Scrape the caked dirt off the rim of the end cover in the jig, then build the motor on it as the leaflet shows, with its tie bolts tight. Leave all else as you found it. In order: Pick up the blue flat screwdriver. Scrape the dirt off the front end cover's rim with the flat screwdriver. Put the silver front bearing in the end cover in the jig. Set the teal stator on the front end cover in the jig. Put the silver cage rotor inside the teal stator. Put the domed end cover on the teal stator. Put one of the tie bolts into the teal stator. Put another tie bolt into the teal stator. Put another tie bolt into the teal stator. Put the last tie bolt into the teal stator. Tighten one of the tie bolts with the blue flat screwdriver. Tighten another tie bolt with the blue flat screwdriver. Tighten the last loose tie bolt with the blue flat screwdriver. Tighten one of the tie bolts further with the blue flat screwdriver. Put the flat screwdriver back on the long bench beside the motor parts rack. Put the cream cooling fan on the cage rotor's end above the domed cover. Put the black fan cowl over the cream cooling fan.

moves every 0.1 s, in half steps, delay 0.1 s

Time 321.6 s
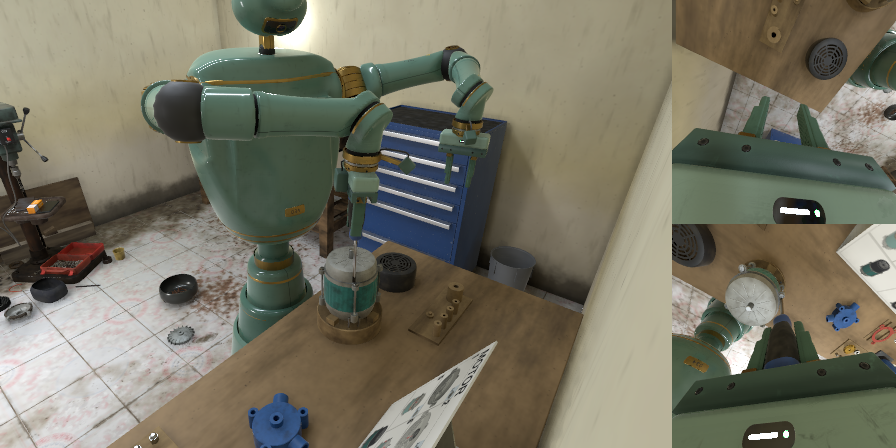C528 R511589421494600497534500406029e444531400 L579590483500600500409500541040e584525555

R502502497501396498500
R504500498500394500500
R507500497500396500500
R506500499500396500500
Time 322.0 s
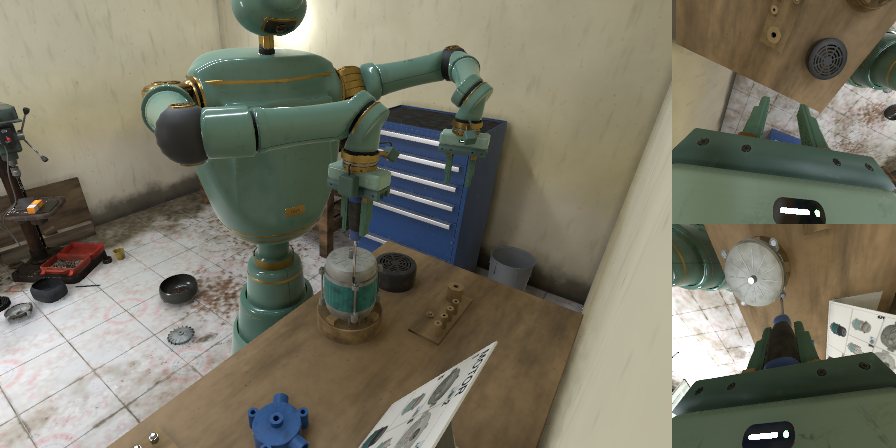C528 R511590420499600495591499459029e444540399 L579590483500600500409500541040e584525555

R504500501500394500500
R504500501500402500500e500546503
R502500501501442498500
R502500501500480500500
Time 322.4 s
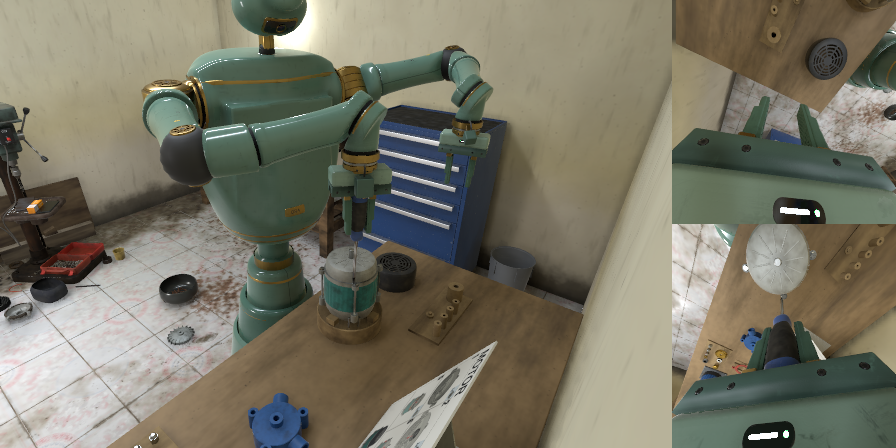C528 R512590420502600496595499531029e444548399 L579590483500600500409500541040e584525555

hold
R499498502
hold
hold
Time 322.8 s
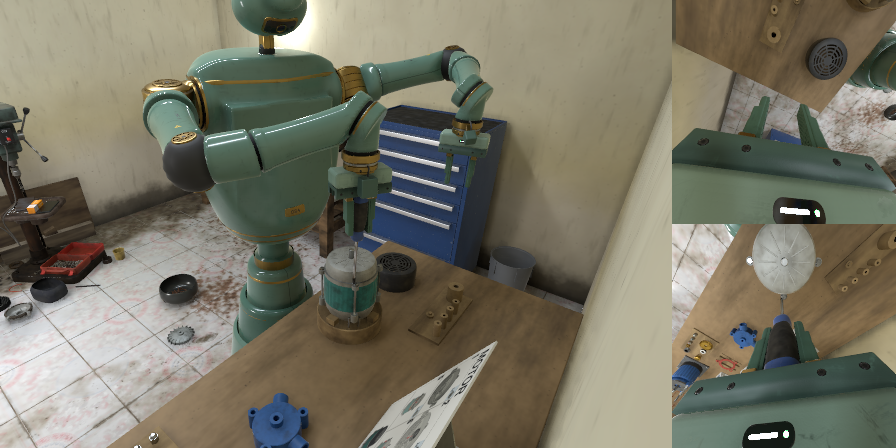C528 R512590420502600496594500535029e444548399 L579590484500600500409500541040e584525555

hold
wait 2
R503500502
R506500505501502498500
R505504506
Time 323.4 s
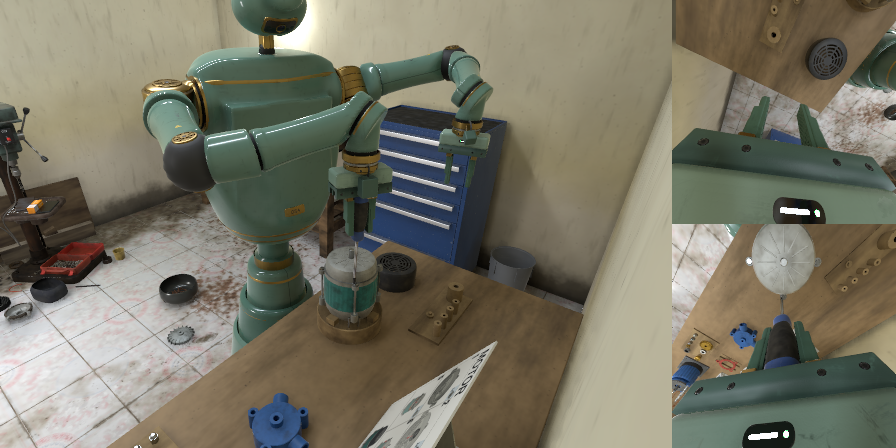C528 R513590420502600496594499534029e445548400 L579590483500600500409500541040e584525555

R500508503
R499508502
hold
hold
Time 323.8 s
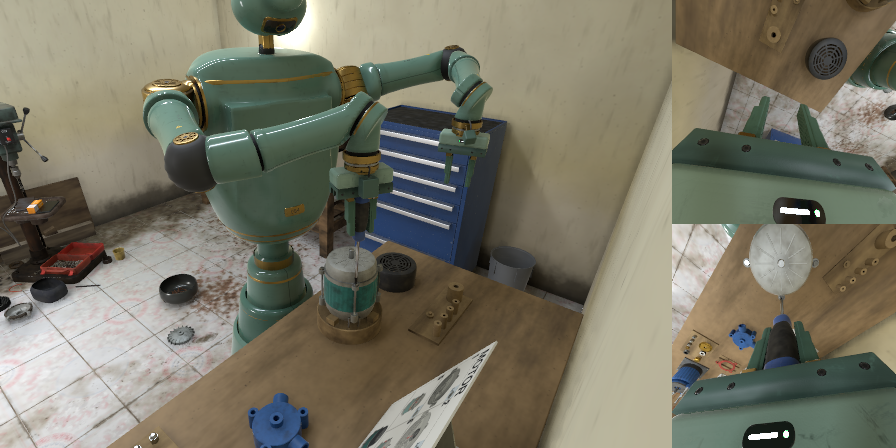C528 R513590420503600496594499534029e445548400 L579590484500600500409500541040e584525555

hold
hold
hold
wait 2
R496508499500532500500
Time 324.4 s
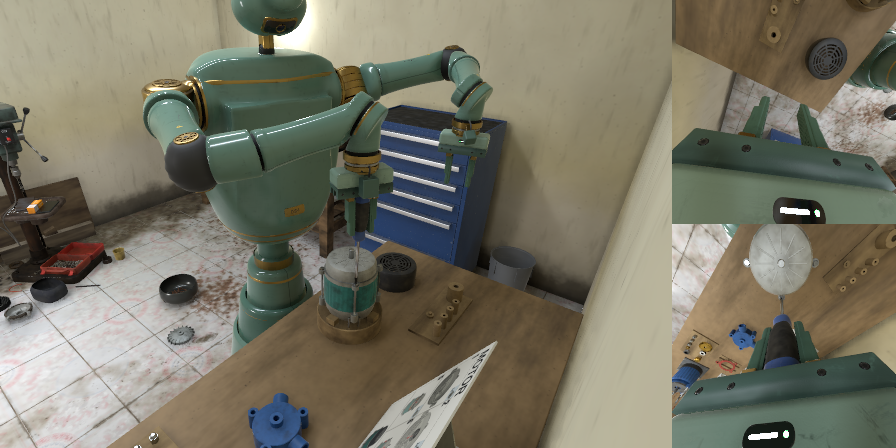C528 R513590420503600496594499534029e445548400 L579590484500600500409500541040e584525555

R493508500500566500500
R493508500502578501500
R493508500502578501500
R494508501502578501500
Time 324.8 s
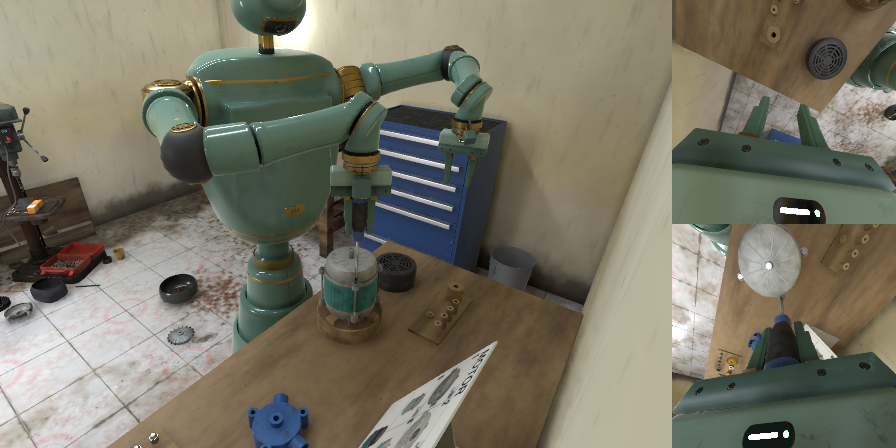C528 R512590420501600495599498488029e444542399 L579590484500600500409500541040e584525555

R493508503502578501500
R493508503502580501500e500480500
R495508504502578501500
R495508504502578501500
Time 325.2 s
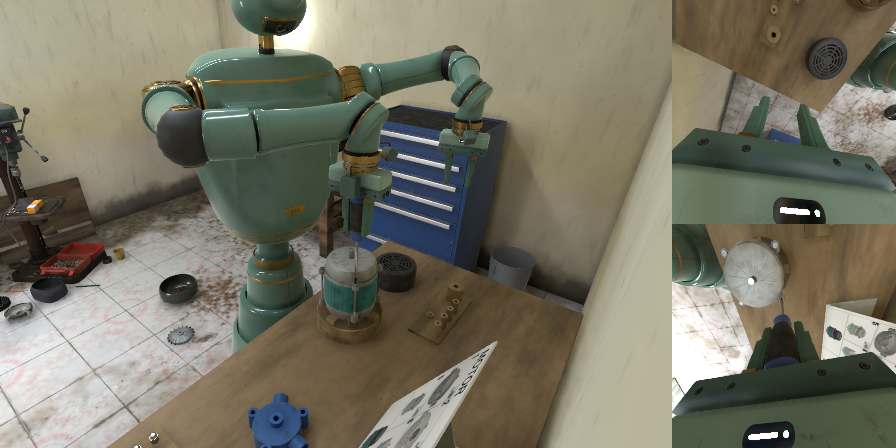C528 R511590421498600495576498435029e444536399 L579590484500600500409500541040e584525555

R494508505502578501500
R494508505502578501500
R495508506502578501500
R497508508502578501500
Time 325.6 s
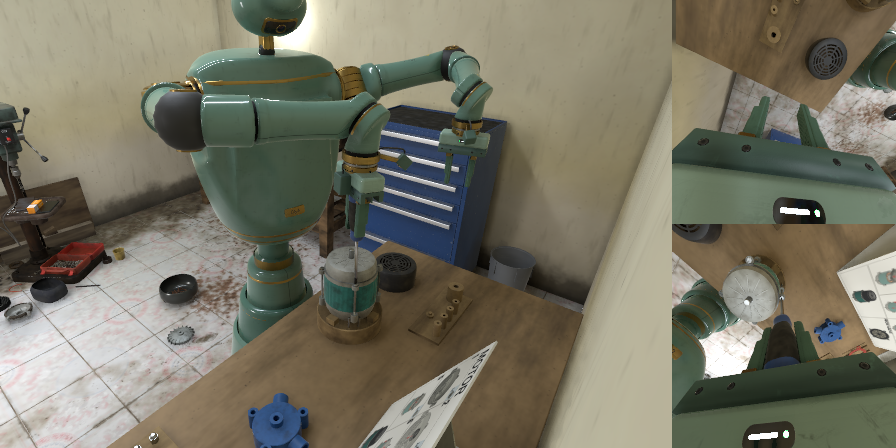C528 R511590421496600497526498403029e444529400 L579590484500600500409500541040e584525555

R497508508502578501500
R497508508502578501500
R498508506502578501500
R500508507502578501500
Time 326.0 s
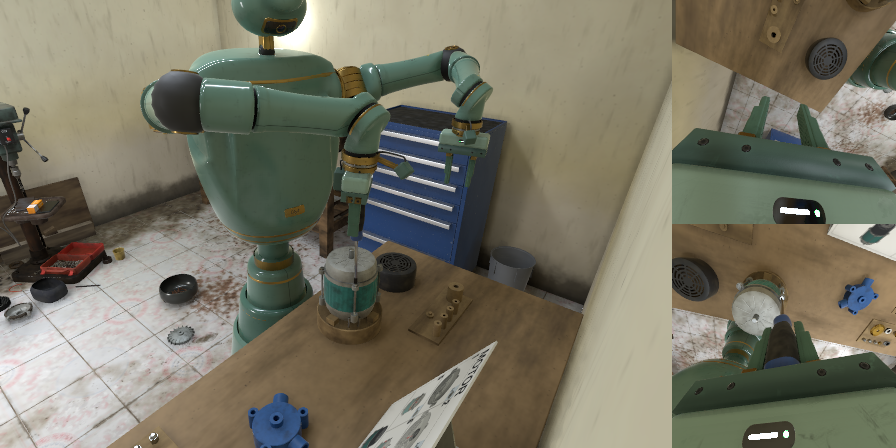C528 R511590422496600499475498403029e444525401 L579590484500600500409500541040e584525555

R500508507502578501500
R501508506502580501500
R501508506502580501500
R501508506502578501500
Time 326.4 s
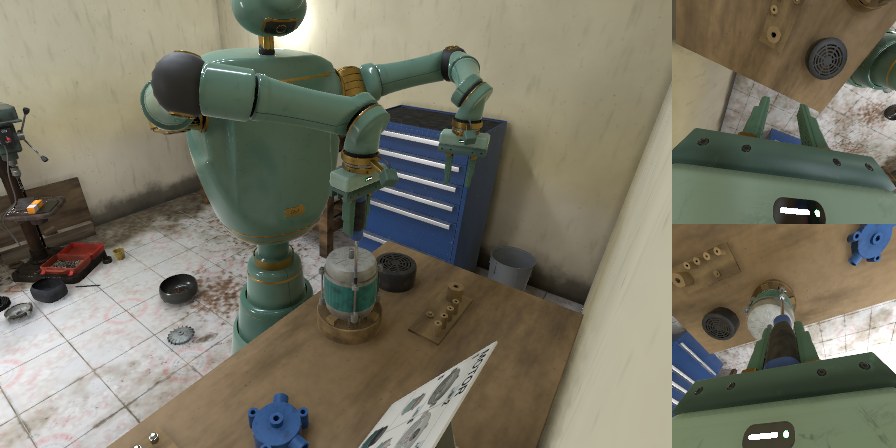C528 R511590423496600502425499434029e445519403 L579590484500600500409500541040e584525555

R501508506502578501500
R502508504502578501500
R502508504502572501500
R500508503502546501500
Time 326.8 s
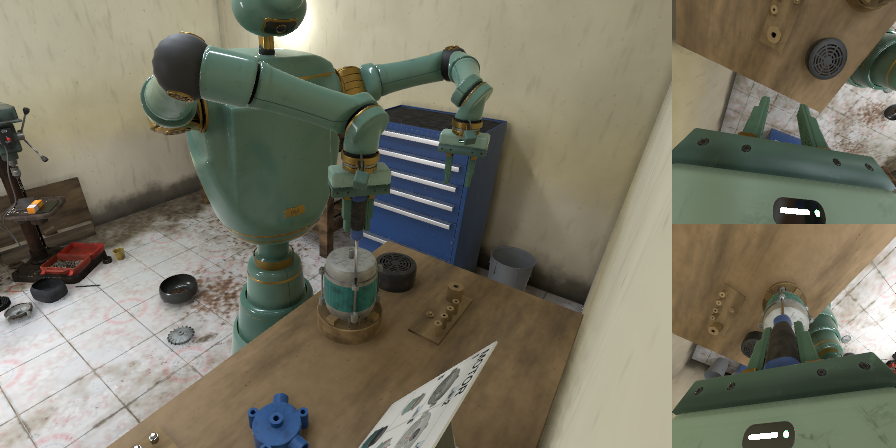C528 R512590423499600504400499494029e445511406 L579590484500600500409500541040e584525555

hold
hold
R499502502
R499498502502492501500
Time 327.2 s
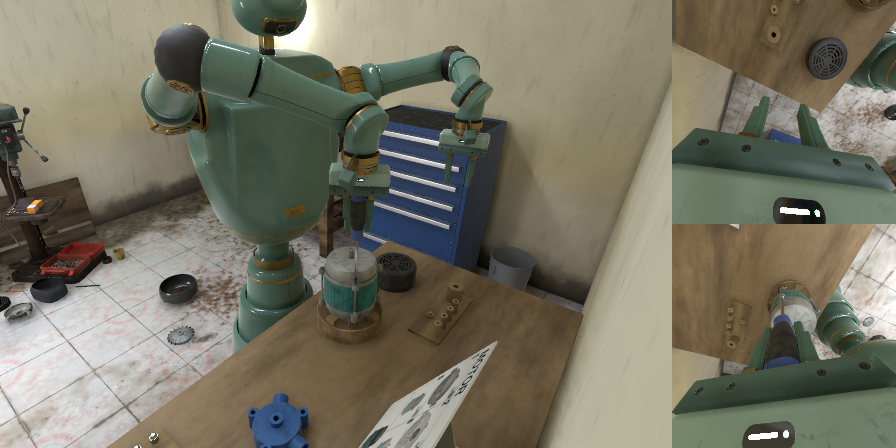C528 R513590423499600504400499507029e446511407 L579590484500600500409500541040e584525555

R497498500502450501500
R493498500500406500500
R492498497500388500500
R492498494500384500500
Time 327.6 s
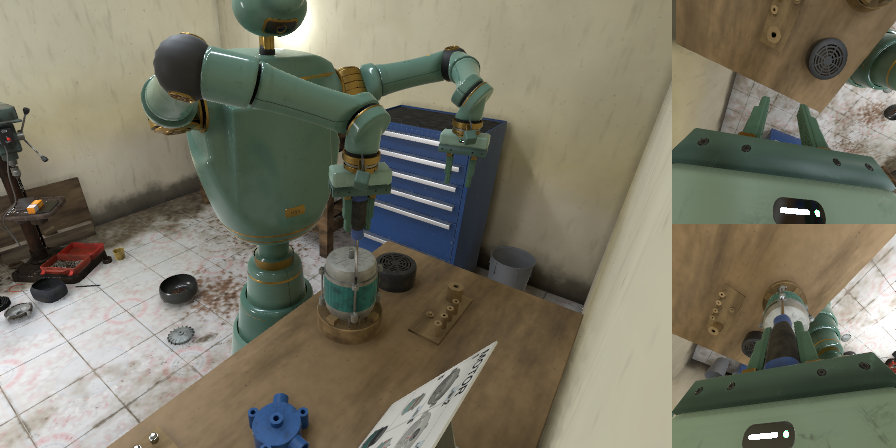C528 R512590423497600504408499460029e445517404 L579590484500600500409500541040e584525555

R495500494500382500500
R496500495500384500500
R497500493500384500500
R499500494500384500500
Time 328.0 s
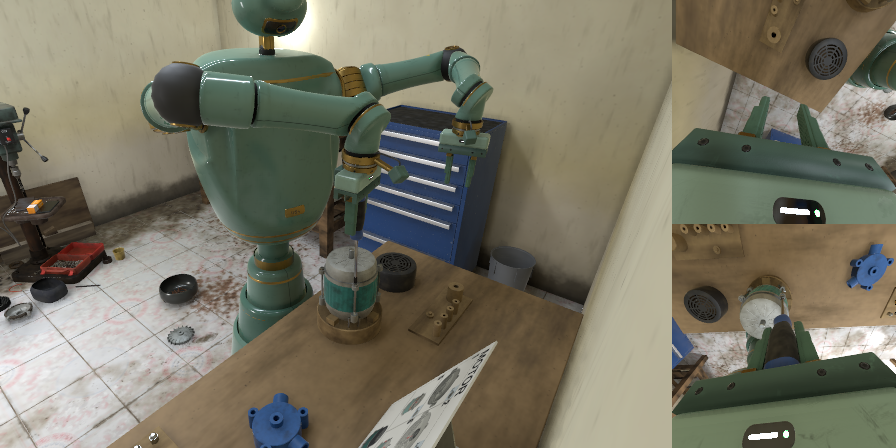C528 R511590422495600500474499403029e444526401 L579590483500600500409500541040e584525555

R502500494500382500500
R502500494500382500500
R504498495498382499500e499548494
R505498496498382499500
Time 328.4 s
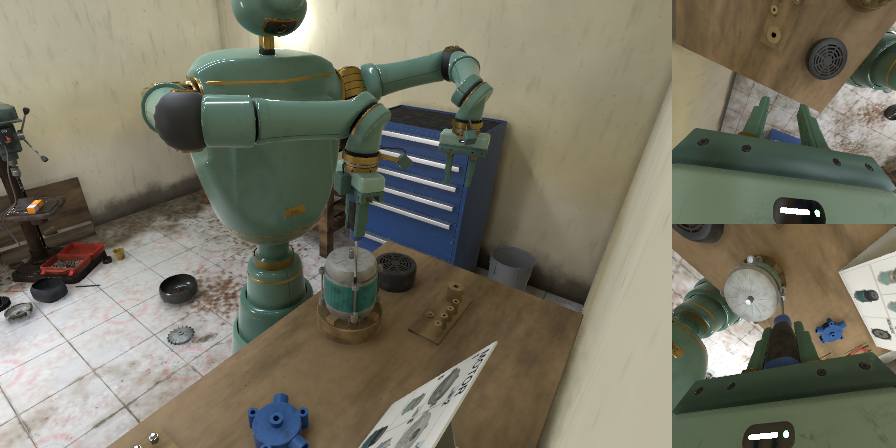C528 R511590421497600497560499420029e444536399 L579590484500600500409500541040e584525555

R507500497500384500500
R506502499500392500500
R503504500498432499500
R500508500
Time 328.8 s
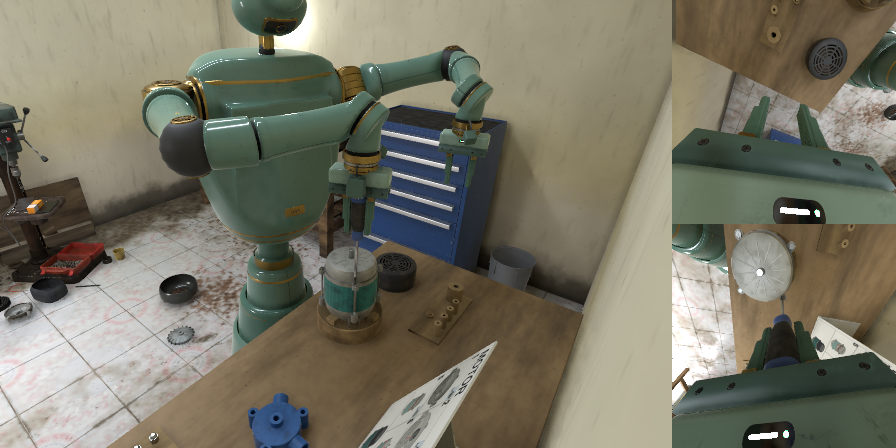C528 R512590420500600496599499489029e444544399 L579590483500600500409500541040e584525555

hold
hold
hold
R497506500500534500500
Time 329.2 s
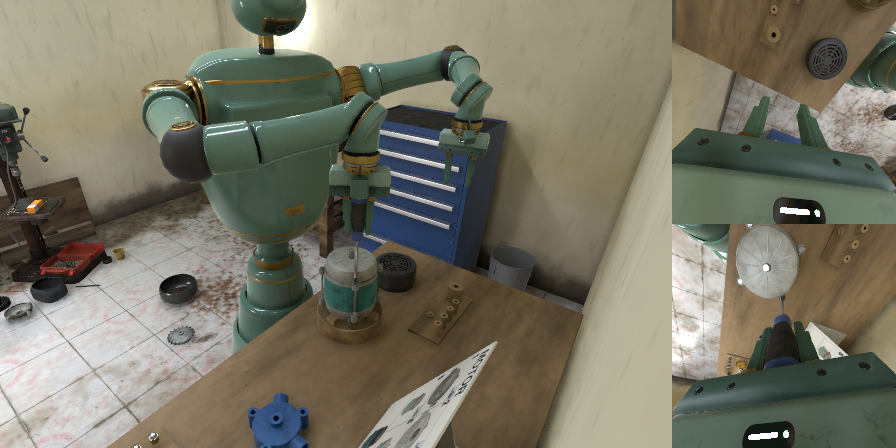C528 R512590420501600495600499493029e444544399 L579590484500600500409500541040e584525555

R494506501500566500500
R494506501500576500500e500482500
R496508502502576501500
R496508502502578501500
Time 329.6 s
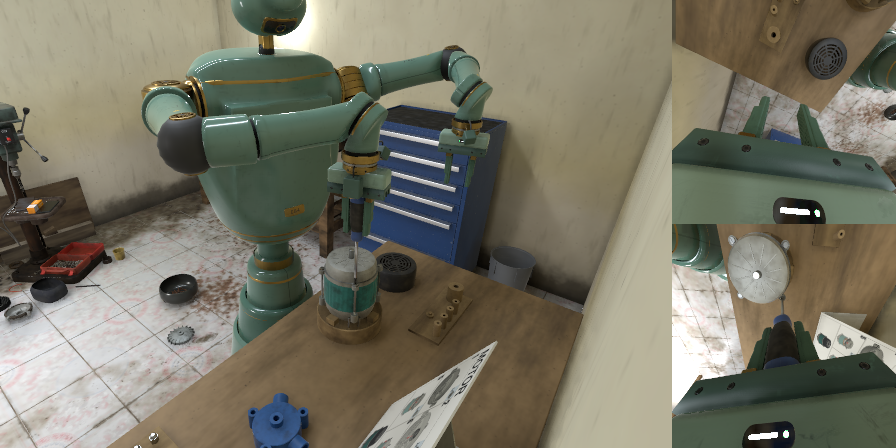C528 R511590421499600495587499450029e444539399 L579590484500600500409500541040e584525555

R495508504500578500500
R496508505500580500500
R496508505500578500500
R496508505502578501500
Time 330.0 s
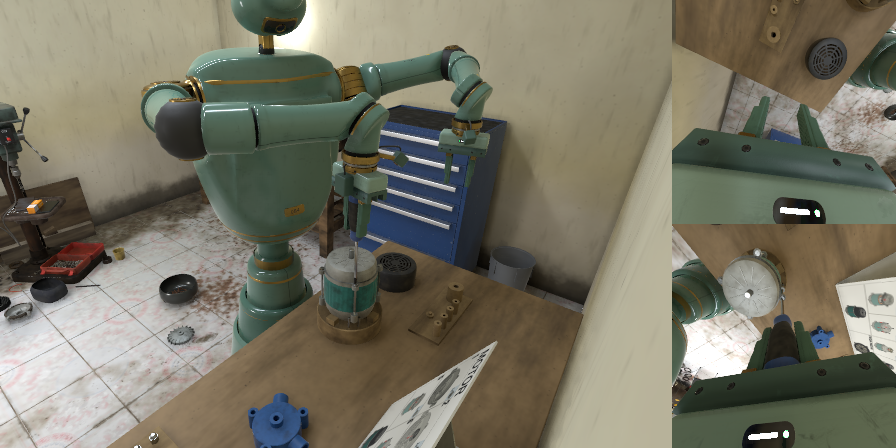C528 R511590421497600497545499411029e444532400 L579590484500600500409500541040e584525555

R496508505502578501500
R498508506502578501500
R498508506502580501500
R500504507502580501500
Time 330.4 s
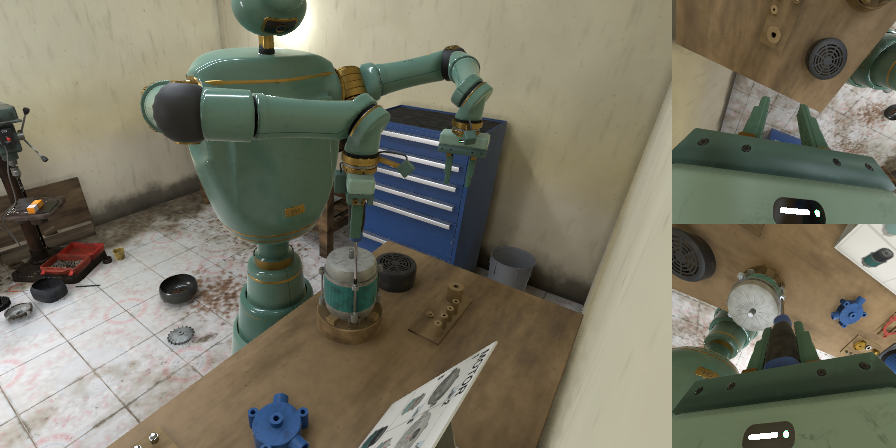C528 R511591422496600499489499401029e444526401 L579590484500600500409500541040e584525555

R500504507500574500500
R500498500500486500500
hold
R500500497
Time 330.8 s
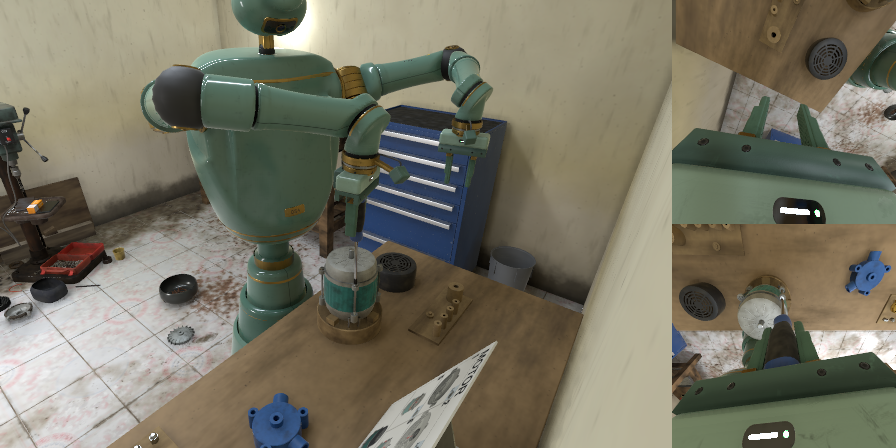C528 R511591422495600500473498404029e445525401 L579590484500600500409500541040e584525555

hold
hold
R502504504500534500500
R504508505500568500500
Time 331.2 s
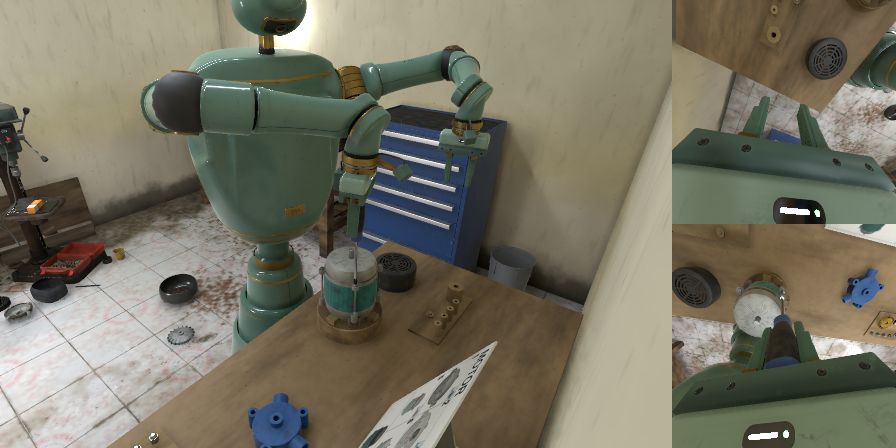C528 R511591422495600500470499404029e445524401 L579590484500600500409500541040e584525555

R504508505500578500500
R502508504501572498500
R502508501501548498500
R502508501
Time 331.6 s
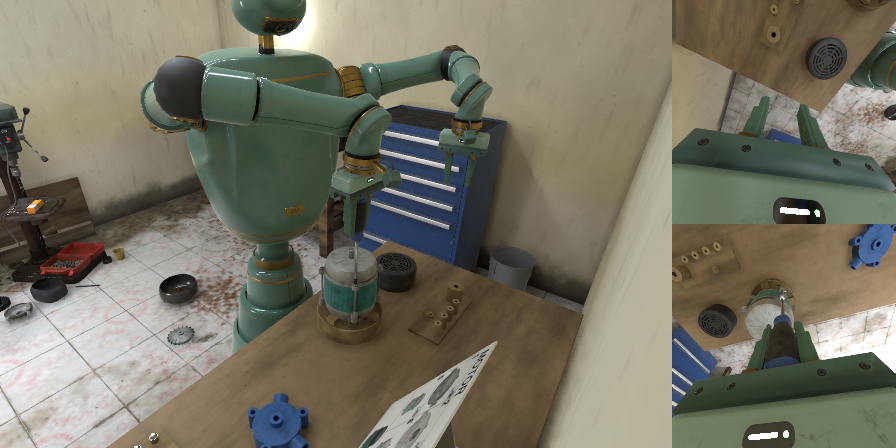C528 R512591423496600502427499432029e445520403 L579590484500600500409500541040e584525555

hold
hold
R502508501500526500500
R502508501500546500500
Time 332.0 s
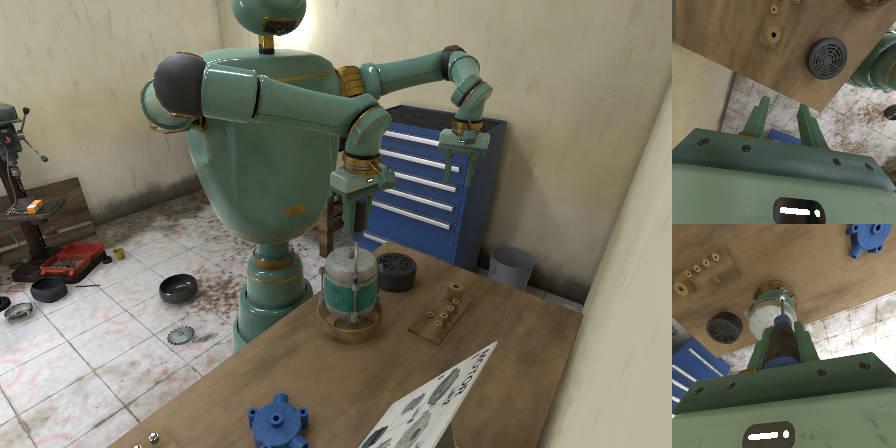C528 R512591423496600502425498434029e445520403 L579590484500600500409500541040e584525555

R502508501501554498500
R502508501501550498500
R502508501500532500500
hold
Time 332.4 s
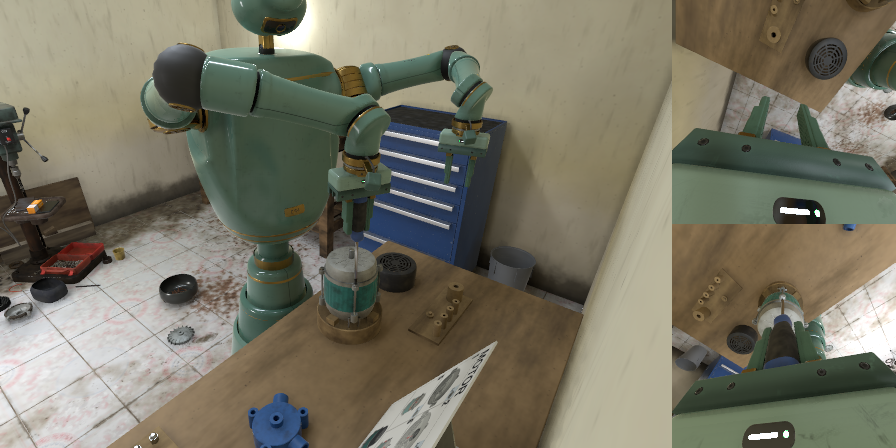C528 R512591423497600504407499464029e445516404 L579590484500600500409500541040e584525555

R500508500500508500500
hold
hold
R502508501500518500500
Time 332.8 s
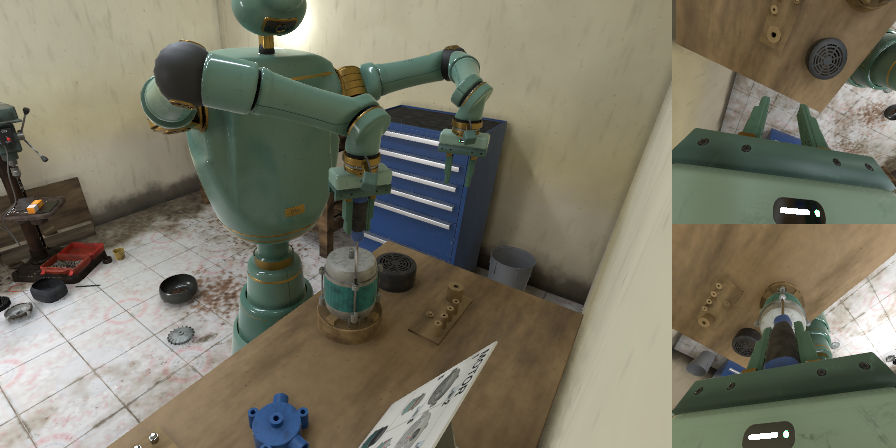C528 R512591423497600503406499467029e445516404 L579590484500600500409500541040e584525555

R503508500500530500500
R503508500500524500500
R500508500501508498500
R500506500501492498500
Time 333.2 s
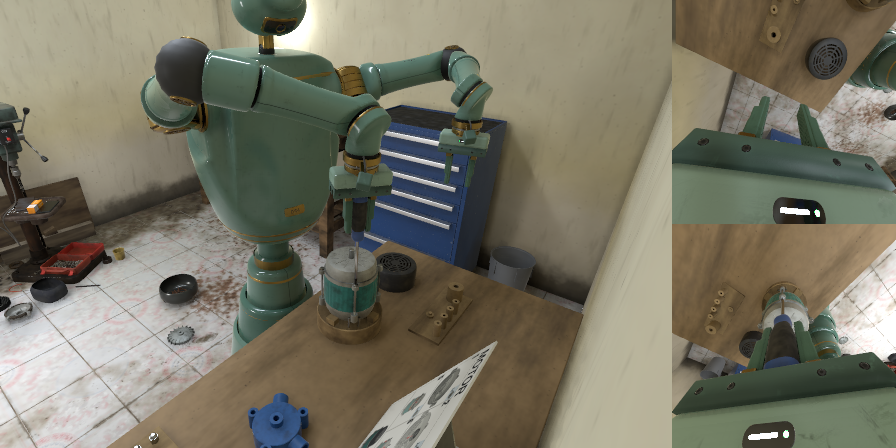C528 R513591423497600504403498478029e446515405 L579590484500600500409500541040e584525555

R499504502500482500500
R499500502500484500500
R498494499501490498500
R498484499501476498500
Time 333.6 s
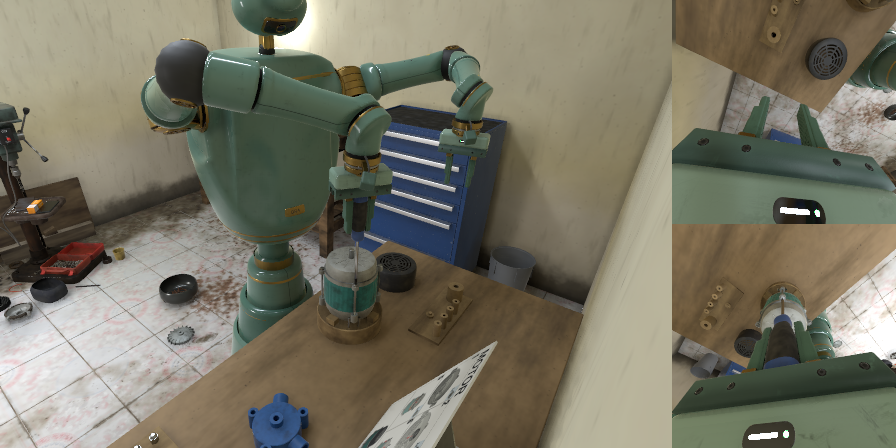C528 R512591423497600503405498468029e445516404 L579590484500600500409500541040e584525555

R497478500500456500500
R494478498500430500500
R494478498500408500500
R490480500500400500500
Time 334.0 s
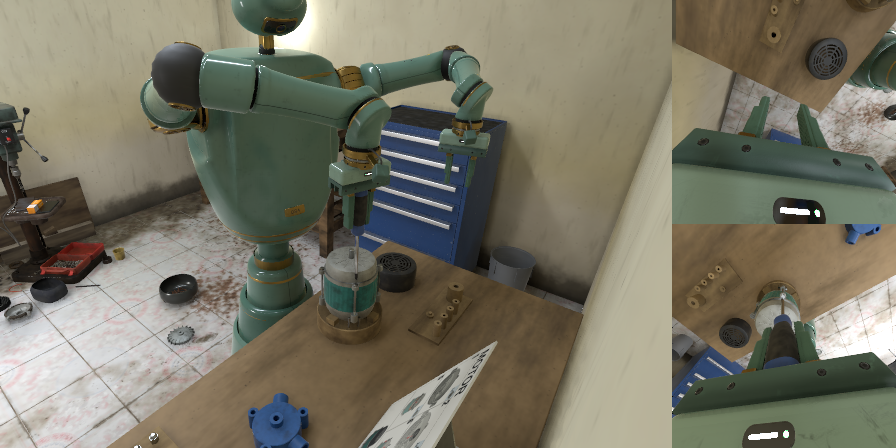C528 R512587423497600503421499439029e444517403 L579590484500600500409500541040e584525555

R486482502500400500500
R483486507499400502500
R477486511499398502500
R476488512500400500500
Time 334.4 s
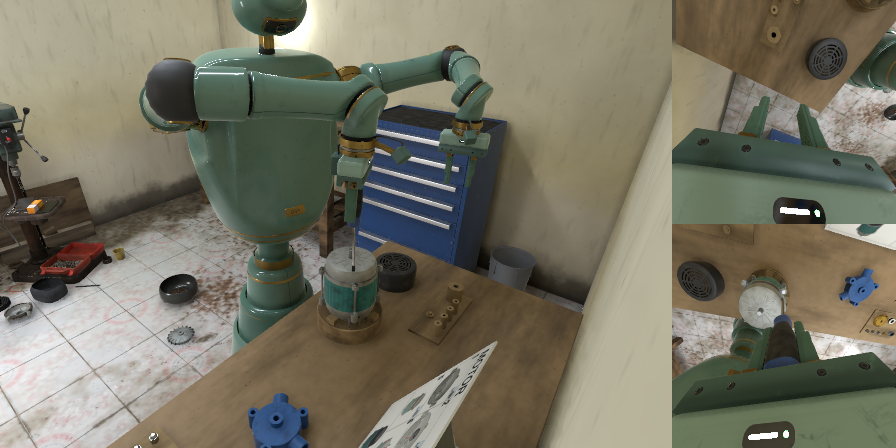C528 R508583424496600499496499400029e442523400 L579590483500600500409500541040e584525555

R478490514500400500500
R477492515500398500500e493536490
R477494518500400500500e493542490
R477498518500400500500
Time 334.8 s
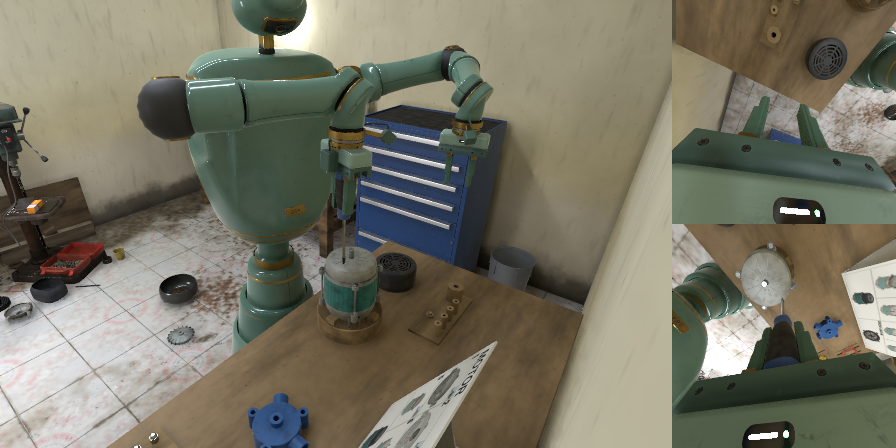C528 R503581428498600496567499426029e439531397 L579590484500600500409500541040e584525555

R477500518499400502500
R479500519499398502500
R482502519500400500500
R487508518500400500500e497554498
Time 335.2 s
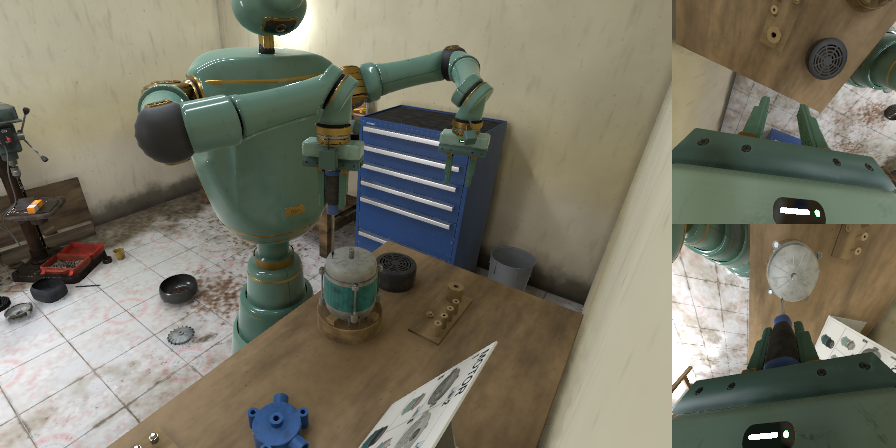C528 R498581431501600495600499495029e437539396 L579590484500600500409500541040e584525555

R492512514500400500500e503560502
R495512511500400500500e504558505
R495512511500398500500e502542504
R496512512500398500500e499526502
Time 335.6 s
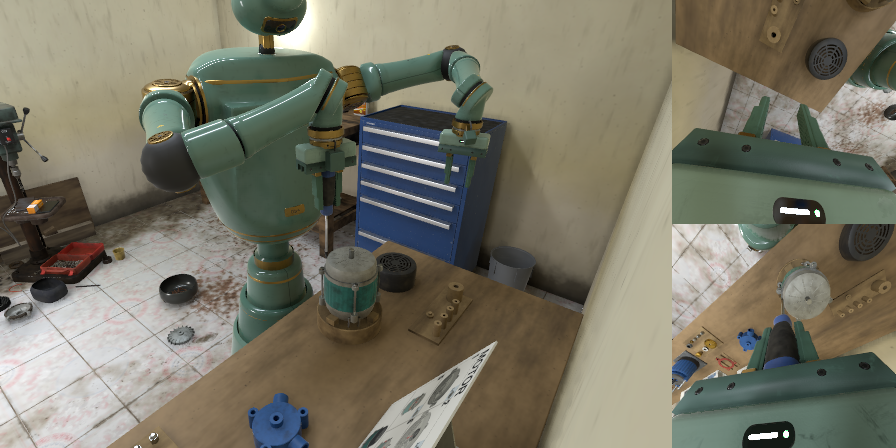C528 R496583434504600498575498566029e438551397 L579590483500600500409500541040e584525555

R497512510500402500500e499524504
R496514509500400500500e499524504
R497516508500402500500e498524503
R498516506500420500500e498520503
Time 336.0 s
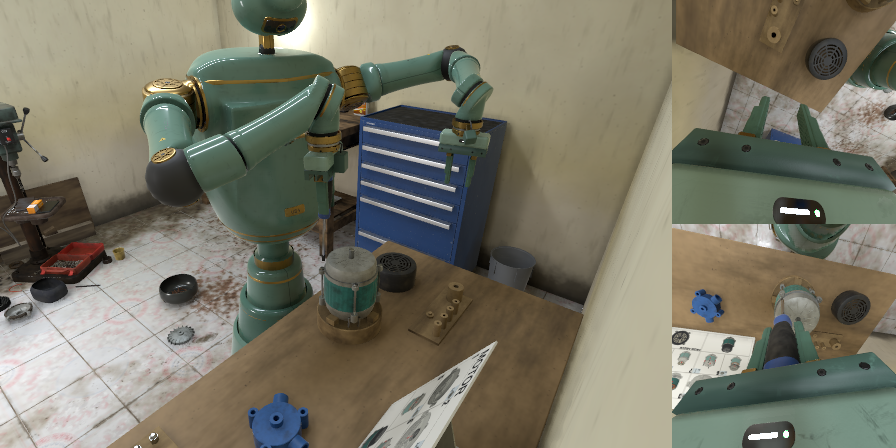C528 R496586435504600501518499598029e437554397 L579590484500600500409500541040e584525555

R499514504500444500500e496512502
R498508503500468500500e497504500
Re498498499
hold
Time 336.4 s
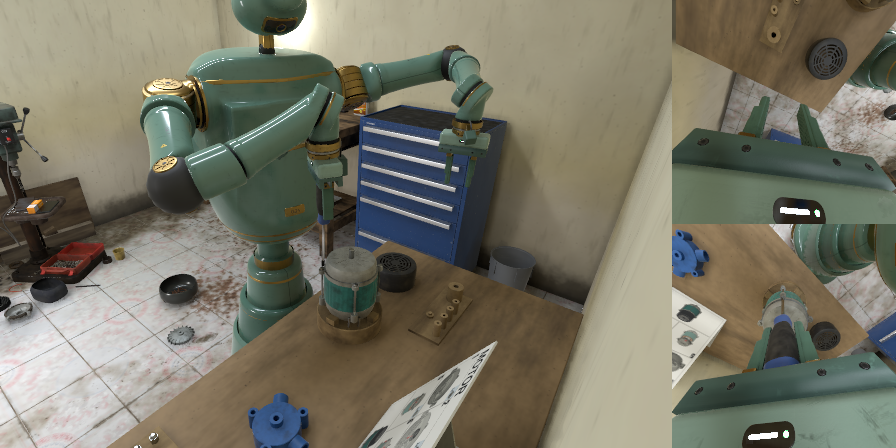C528 R496589436504600502472499596029e437557398 L579590484500600500409500541040e584525555

hold
hold
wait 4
R498502503500498500500
R495508504
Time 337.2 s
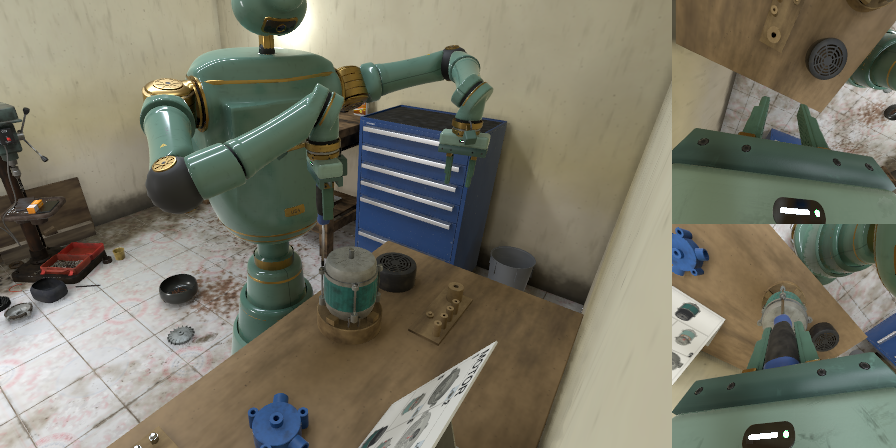C528 R496589436503600503472499596029e437557398 L579590483500600500409500541040e584525555

R496510502
R498508499
R500506500498500499500
R500506500498506499500
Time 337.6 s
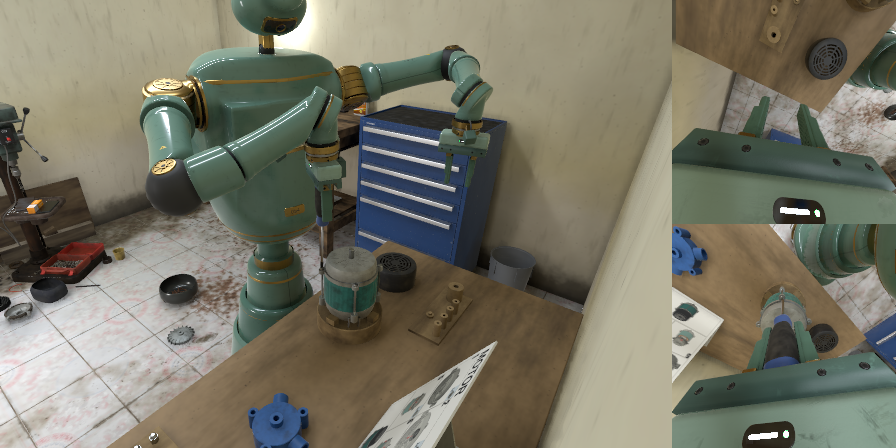C528 R495590437504600502471499596029e436558398 L579590484500600500409500541040e584525555

R501506496500532500500
R500506493500562500500
R499506494500576500500
R499506494499578502500
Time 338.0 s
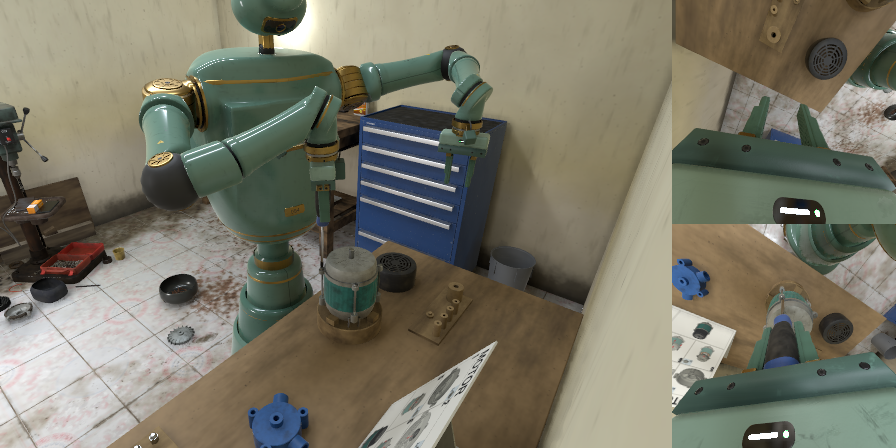C528 R495590436505600501510498600029e435554396 L579590484500600500409500541040e584525555

R496506495499578502500e498476496
R496506495499580502500
R496506495499580502500
R494506495499580502500
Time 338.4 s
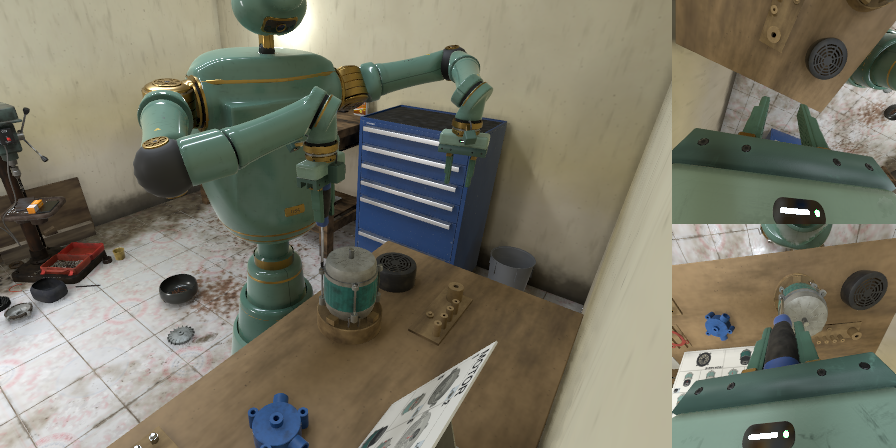C528 R495590435505600498564498577029e434547395 L579590484500600500409500541040e584525555

R495506496499578502500
R495506496500578503500
R494506498500578503500
R493506500500580503500e502470501
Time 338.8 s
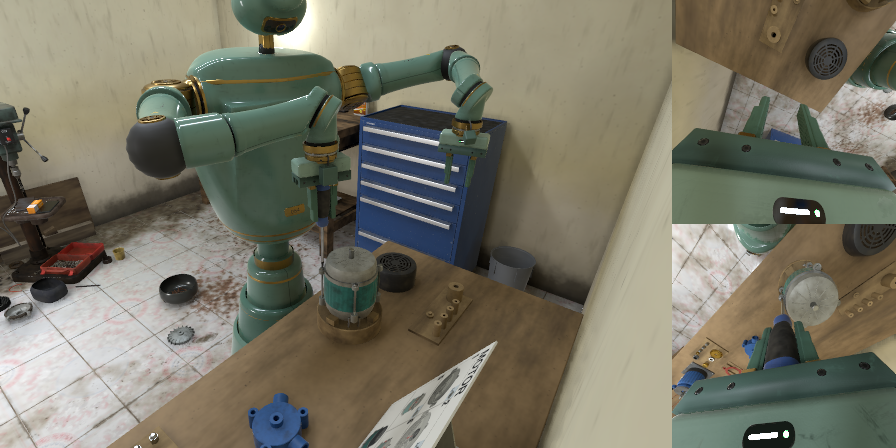C528 R494590435503600496596498528029e434539395 L579590484500600500409500541040e584525555

R493506500500578503500
R493506500500578503500
R493506503500578503500
R493506503500578503500
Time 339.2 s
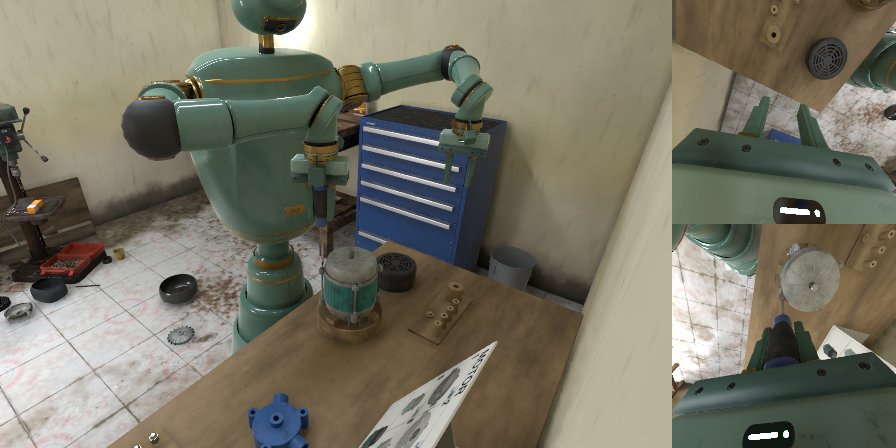C528 R493590435501600495595498470029e434531396 L579590484500600500409500541040e584525555

R493506503500578503500e502476504
R493506503502580504500 Le500502500
R495506504503580502500
R494506505502578501500
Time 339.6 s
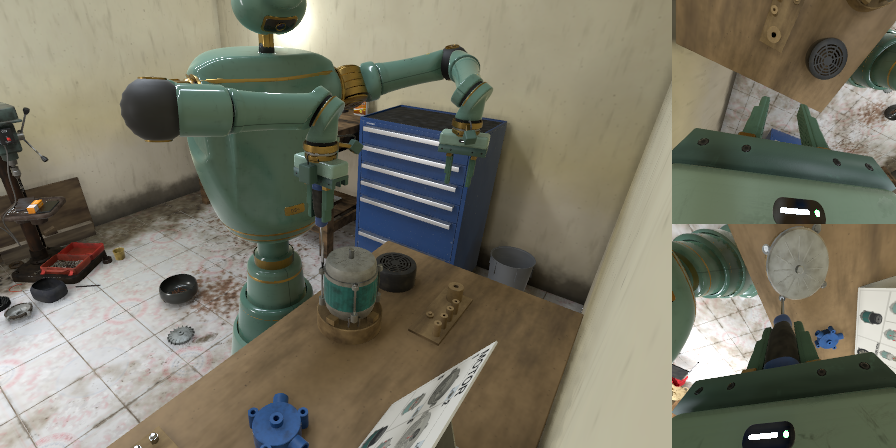C528 R493590436498600496562498422029e435526397 L579590484500600500409500541040e584525555

R495508506500580503500
R495508506500580503500
R496508505503578502500
R496508505503578502500
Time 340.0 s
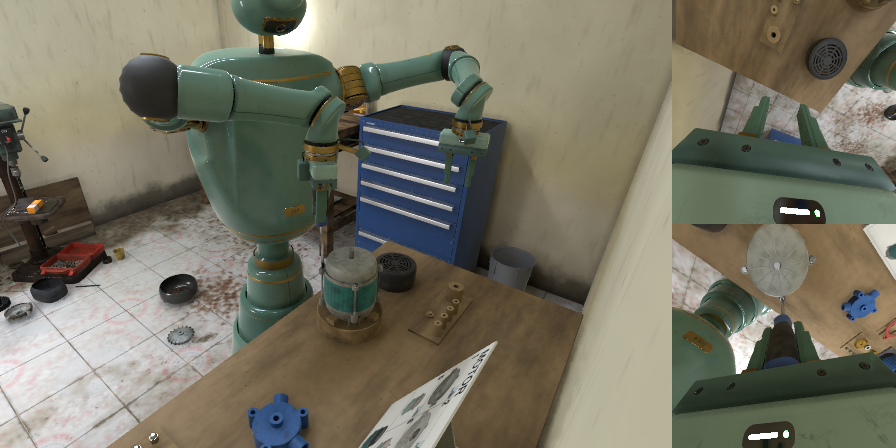C528 R493590437497600498508498400029e435518399 L579590484500600500409500541040e584525555

R498508506503580502500
R498508506503580502500
R500508507502578501500
R500508507502574501500
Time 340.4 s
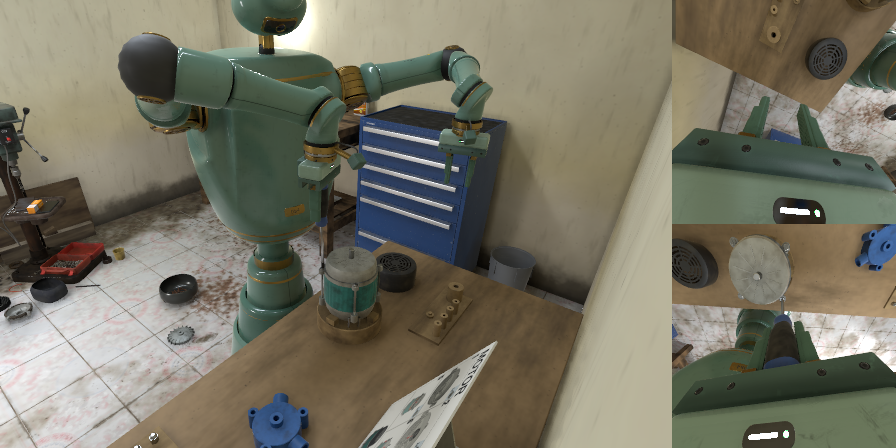C528 R493590437497600500457499410029e435514401 L579590484500600500409500541040e584525555

R498508506503546502500
R498508503503516502500
hold
hold
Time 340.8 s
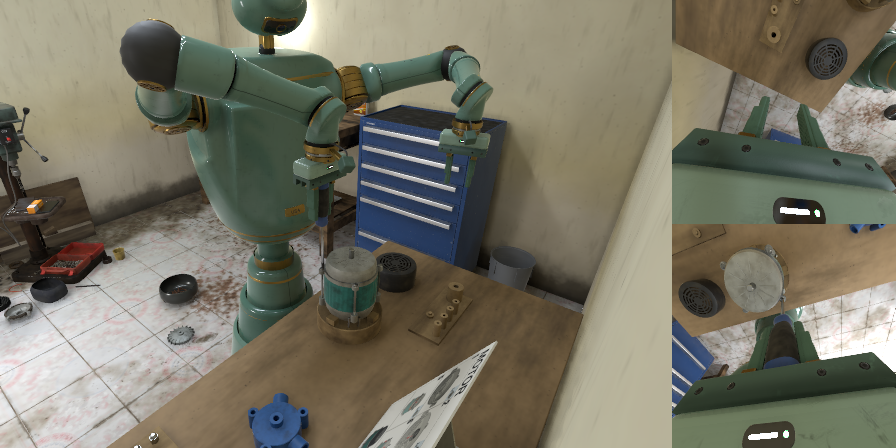C528 R493590437497600501434499425029e436509403 L579590484500600500409500541040e584525555

R496502505
R495498504503494502500
R494496501503458502500
R497496498502420501500
R497498493500404500500
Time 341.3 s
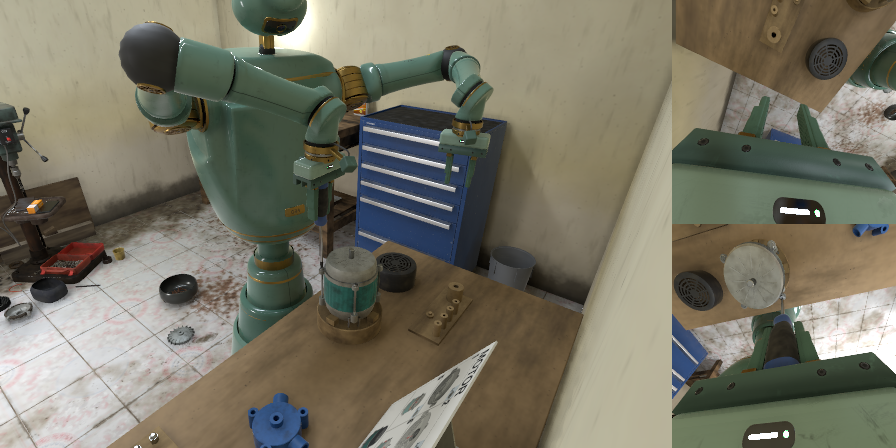C528 R492590438496600502452499412029e435513401 L579590484500600500409500541040e584525555

R500500493498400499500
R499500494498400499500
R501500496500400500500e498542486
R502500494500400500500
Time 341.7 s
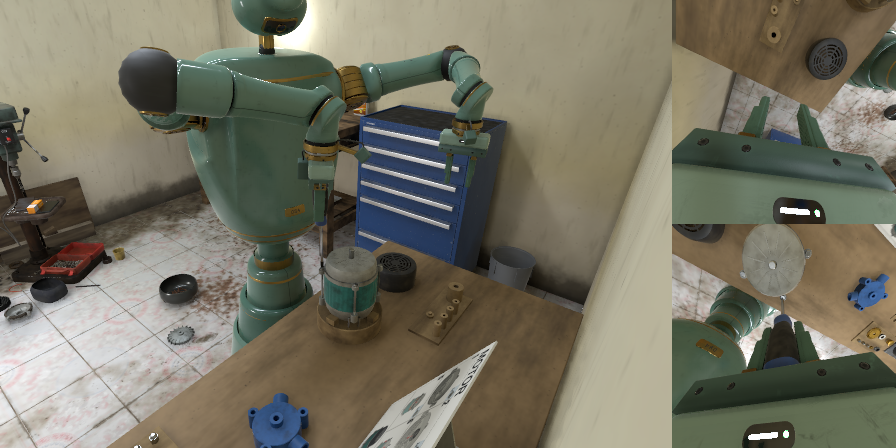C528 R492590437496600498527499404029e435521398 L579590484500600500409500541040e584525555

R504500495500406500500
R501500498498444499500
R500500500498480499500
hold
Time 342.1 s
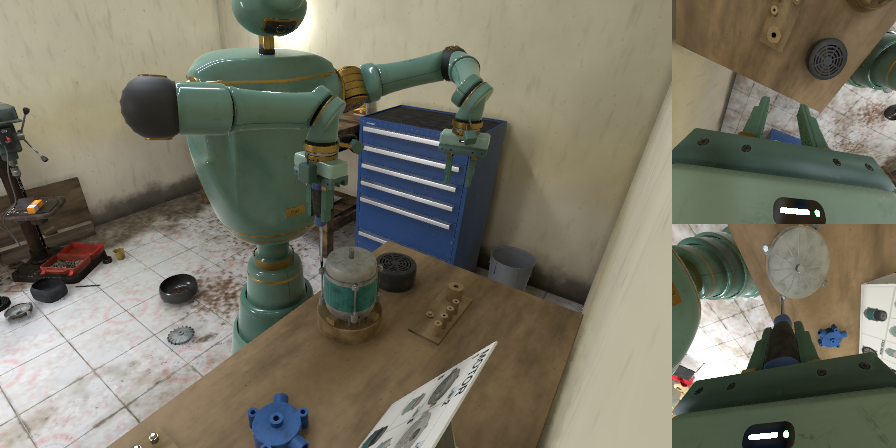C528 R493590436498600496572499431029e435526397 L579590483500600500409500541040e584525555

hold
hold
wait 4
R499504502
R499508502500504500500
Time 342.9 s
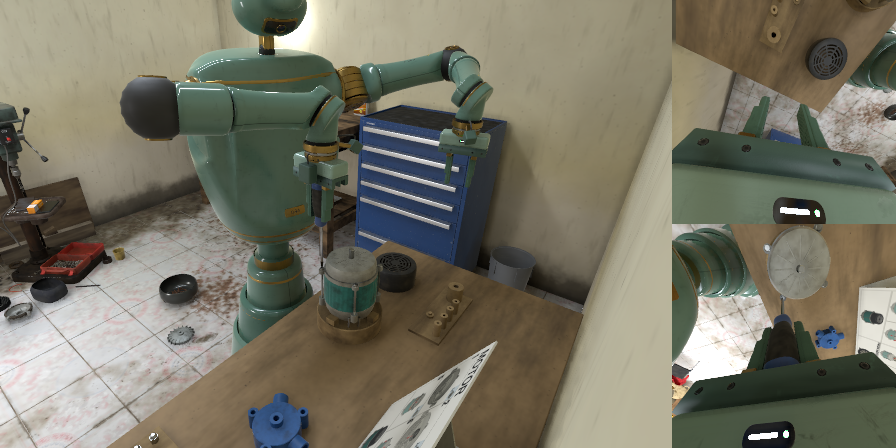C528 R493590436498600496573499432029e435527397 L579590483500600500409500541040e584525555

R499506502500526500500
R498506503502548501500
R498506503502558501500
R498508503502558501500e500488503
